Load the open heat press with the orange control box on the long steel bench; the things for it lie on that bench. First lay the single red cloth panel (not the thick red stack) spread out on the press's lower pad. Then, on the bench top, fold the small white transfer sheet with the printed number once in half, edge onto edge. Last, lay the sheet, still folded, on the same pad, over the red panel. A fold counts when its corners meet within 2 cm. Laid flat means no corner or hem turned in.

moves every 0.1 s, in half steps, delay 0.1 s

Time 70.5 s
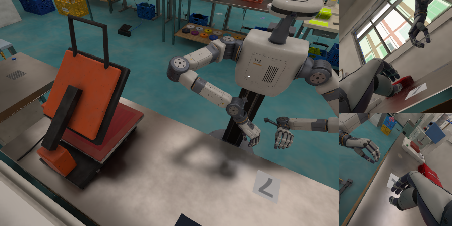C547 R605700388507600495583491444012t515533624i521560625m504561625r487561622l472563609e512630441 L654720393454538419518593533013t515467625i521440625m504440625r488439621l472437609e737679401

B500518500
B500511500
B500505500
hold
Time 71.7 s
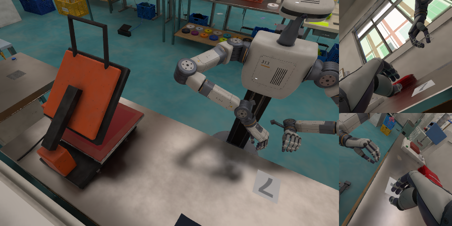C547 R612699384507600495583491444012t515533624i521560625m504561625r487561622l472563609e519630437 L661720389454538419518593533013t515467625i521440625m504440625r488439621l472437609e744679397

Rt536520492i502538500m499524506r499512503l499504500
Rt547537478i504560489m499554502r497537503l494518500
Rt536549463i504562476m500575483r496563491l489537493
Rt506552457i503543474m501563473r497566474l488547482
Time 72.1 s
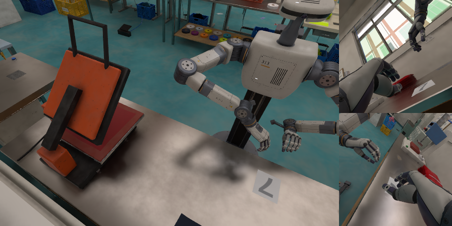C547 R612699384507600495582491444032t560560611i524610621m503602631r485588626l468575610e519630437 L661720389454538419518593533013t515467625i521440625m504440625r488439621l472437609e744679397

Rt494534470i502522482m501535477l493535481
Rt488517487i501509491
Rt492505498i500504496m500505495r499506493l501508493
R499502498m500503497l501506494 L500502500t500504500i500496501m500496500r500495500l500496500
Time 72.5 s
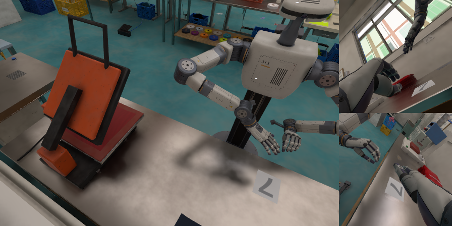C547 R612699384507600495583491444029t559603574i527642598m504651605r483642600l459618590e519630437 L661720389454538419518593533013t515467625i521440625m504440625r488439621l472437609e744679397

R493512486498496501500r500502498 L498510501498500501500t500513500i500486501m500486500r500490500l499486500
R484526468496490500500i500501498 L495524504t500513499i500487500r500489500l500489500e493518515
R472544447494482500500 L492538507496500501500r500491500l501492500e490528529
R464556432494476500500i500500499 L490550508494500502500l501497500e484534532
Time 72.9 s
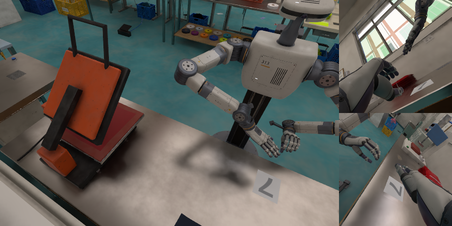C547 R610703380507600494585490448030t555604575i526644596m504653602r482645597l460623585e520630436 L660723389454537419518593532037t515479625i521428626m504427626r488429621l472425609e743681398

R461562423492474501500i500499501 L488554509495500504500t500501500e478538534
R460564421491474499500 L488556509495500504500r500499500e478538538
R459562424489474500500 L491556510494500502500e475538537
R459564424489474500500 L489556511494500502500e474538540
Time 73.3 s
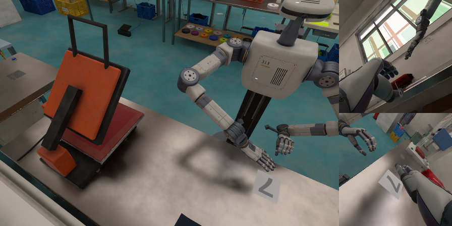C547 R603715365509599490593488464030t555604575i526643597m504653602r483645597l460623585e523640433 L658733391453532418515595528040t515481624i521426625m504426626r488425621l472423609e740688405

R460562421490474502500 L490556508494498502500e471536543
R459564419490474502500 L489558506495500504500e465536539
R461562423490474502500 L489556498495500504500
R463560430490474502500 L484552487496500501500
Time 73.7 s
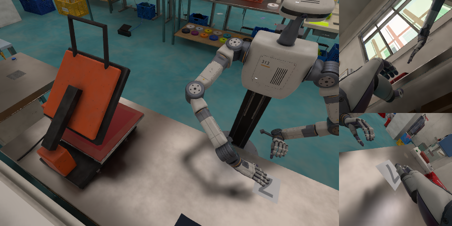C547 R595727349511598486597486482030t555604575i526643597m504653602r483645597l460623585e533656429 L656745392453527416513596524040t515481624i521426625m504426626r488425621l472423609e734695413

R472556447492482501500 L484542480496500501500
R480556465496490501500 L488534479
R490550485 L492524484498500501500
R495538493 L493516488
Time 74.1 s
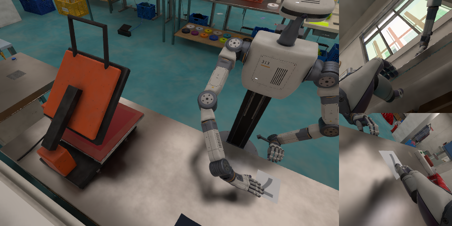C547 R590738340513598484599485494030t555604575i526643597m504653602r483645597l460623585e550665421 L653753389452524416512597521040t515481624i521426625m504426626r488425621l472423609e726701415

R497524499 L495508493
hold
R500500500498500501500
hold
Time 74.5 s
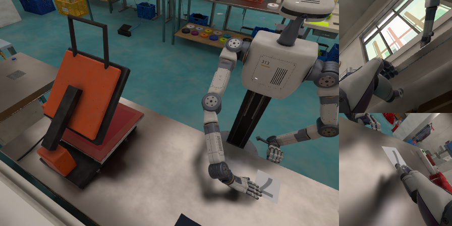C547 R590743340513598484599486494030t555604575i526643597m504653602r483645597l460623585e555667419 L652754388452524415512597521040t515481624i521426625m504426626r488425621l472423609e724702415

hold
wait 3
L501500502
hold
hold
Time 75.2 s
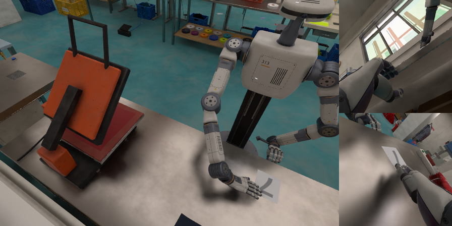C547 R590742340513598483599486494030t555604575i526643597m504653602r483645597l460623585e554667420 L653754388452524415512597521040t515481624i521426625m504426626r488425621l472423609e724702415

hold
R500506500 L500502500
R500514500 L500504500
R500520500 L500508500
R499524498 L499508498
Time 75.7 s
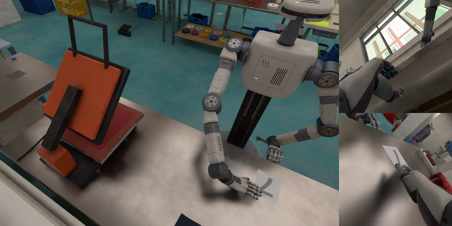C547 R590744340513598483599486494030t555604575i526643597m504653602r483645597l460623585e556667419 L652755388452524416512597521040t515481624i521426625m504426626r488425621l472423609e724702415

R499524498 L499508498
R502520499 L499506498
R500514500 L500506500
R500512500
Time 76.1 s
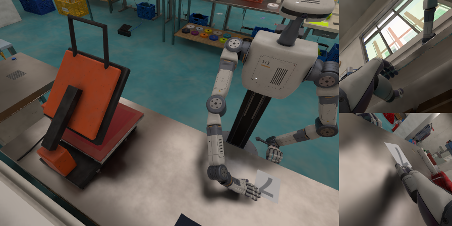C547 R590748339513598483599485494031t555604575i526644596m504655601r483645597l460623585e561669418 L652756388452524415512597521040t515481624i521426625m504426626r488425621l472423609e723702416

Rm500498502
R500508500m501497503
Ri501498503m501496504
Ri501497503
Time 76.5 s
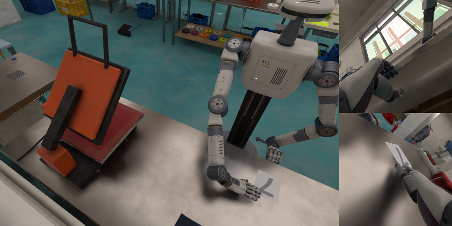C547 R590748339514597483599484494032t555604575i526645595m504656599r483645597l460623585e564669417 L652756388452524415512597521040t515481624i521426625m504426626r488425621l472423609e722703416

Ri501497504m501496505
R498506501i501497504m501495505
R500506506i501497504m501495505
R504508511i501498503m501495506
R508508522i501498502m502496505
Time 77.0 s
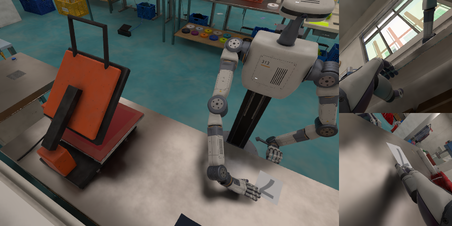C547 R590748339515597483599484494031t555604575i527645596m504654600r483645597l460623585e562669418 L652756388452524415512597521040t515481624i521426625m504426626r488425621l472423609e722703416

R513508529
R519508540m502495506
R524508547i501497503m502495506
R525508550i501496504
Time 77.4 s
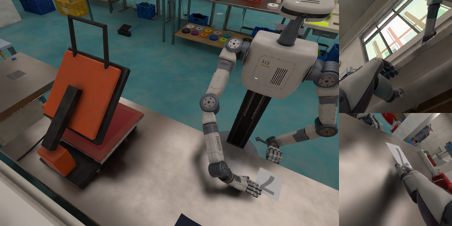C547 R593748344514597483599484493031t555604575i526644596m504654601r483645597l460623585e553672424 L652756388452524415512597521040t515481624i521426625m504426626r488425621l472423609e722703416

R526508552m503494506
R526508552i502497503
R526508552i502497503m503495506
R526508552i502497503
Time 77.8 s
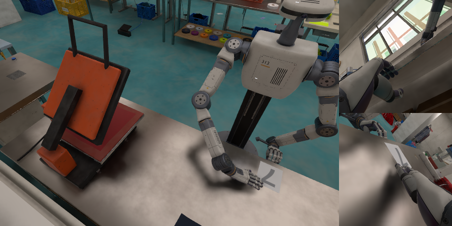C547 R598748354515597482598484493029t555604575i526643597m504653602r483645597l460623585e543673431 L652756388452524415512597521040t515481624i521426625m504426626r488425621l472423609e722703416

R526508552
R528508552
R525508550i502497503m502495505
R521508544
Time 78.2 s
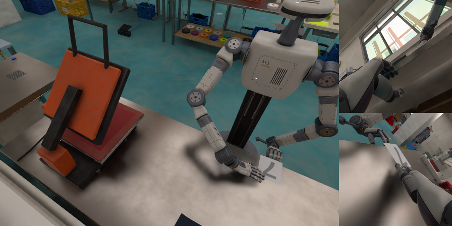C547 R603748363515597482598484493029t555604575i527642598m505654602r483645597l460623585e538674437 L652756388452524415512597521040t515481624i521426625m504426626r488425621l472423609e722703416

R517508534
R510508522i501497503
hold
Rm501496504
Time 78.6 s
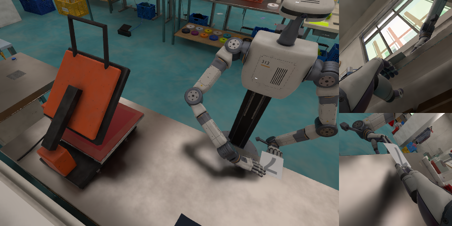C547 R607748369515597482598484493029t555604575i527642598m505653603r483645597l460623585e535674440 L652756388452524415512597521040t515481624i521426625m504426626r488425621l472423609e722703416

hold
Ri501498503
L497494499500496500500
Ri501499502 L496482500500492500500
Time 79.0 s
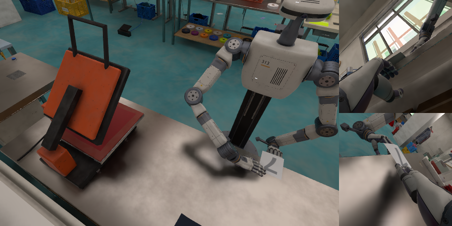C547 R607748370515597483598484493029t555604575i527642598m504653602r483645597l460623585e535674440 L652756388452524415512597521040t515481624i521426625m504426626r488425621l472423609e722703416

Ri501500501 L496464501506492498500e533486507
R498506501 L501448502516496492500e561468503
Ri501500500m502496504 L502440499526500488500
L500442496529500487500
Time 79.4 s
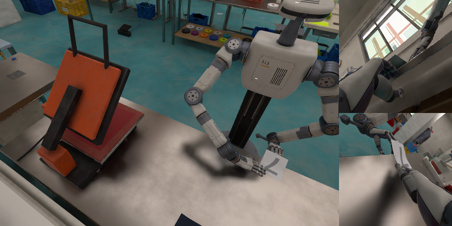C547 R607748370515597483598484494030t555604575i527644597m504653602r483645597l460623585e535674440 L652750388457529415513596526040t515481624i521426625m504426626r488425621l472423609e728700417

Ri501500499 L498448494532500484500
Ri500499501m502497504 L495452491534500483500
L494454489536502482500
Ri499498502m501496505 L493460486536502482500
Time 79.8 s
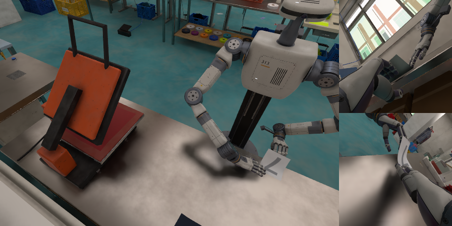C547 R607748370514597483599484494030t555604575i528644596m505654601r483645597l460623585e535674439 L652740387462555426525583549040t515481624i521426625m504426626r488425621l472423609e740690412

L492464484536500482500
L490468480534500483500
L490470478536500482500
L488472474536500482500
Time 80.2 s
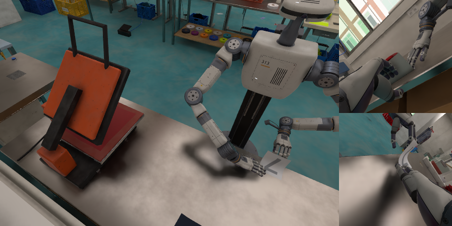C547 R607748370514597483599484494030t555604575i527643597m505654602r483645597l460623585e535674439 L650733384470576442534565568040t515481624i521426625m504426626r488425621l472423609e746682407

L486476475536500482500
L486482475535500480500e497482456
L488484473535500480500
Rm501495505 L488488473536500482500
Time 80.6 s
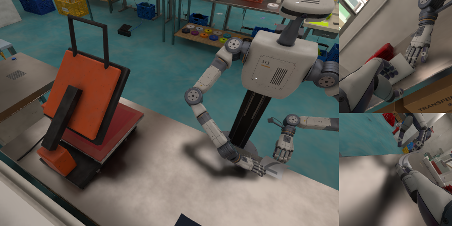C547 R607748370514597483599485494030t555604575i527643597m504654602r483645597l460623585e535674439 L648729380481591463541541581040t515481624i521426625m504426626r488425621l472423609e747677400

L486490473536500482500
L486494475538500482500
Ri499499502 L486496475538500482500
L488500474538500482500
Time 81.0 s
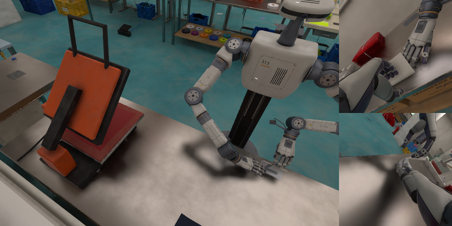C547 R607748370514597483599485494030t555604575i527643597m504653602r483645597l460623585e535674439 L646728376493599487545515588040t515481624i521426625m504426626r488425621l472423609e743675391

L489502476534500483500
L490502478529500485500
Ri500497503 L493504486523500487500
L494502489518500491500
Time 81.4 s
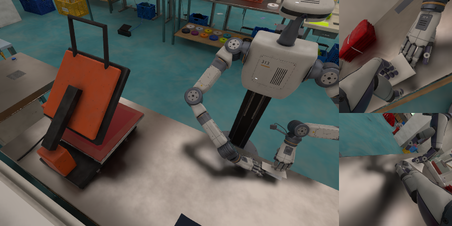C547 R607748370514597483599485494030t555604575i527644597m504653602r483645597l460623585e535674439 L644728373503600507545492589040t515481624i521426625m504426626r488425621l472423609e738675384

Ri500498502 L496502495511500496500
Ri500499501 L499500496
hold
hold
